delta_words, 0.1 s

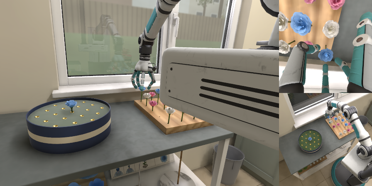R 24 224 914, -4 100 0, -93 -4 37, 58, tips 0 -37 147, 113 -37 129, 22 30 147, -22 30 147, -112 -36 130. Base. Camera 347, 1 28 96, 100 -3 0

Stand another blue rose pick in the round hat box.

R right 0 close 5t500504500i500500500m497496499r502497500l500500500
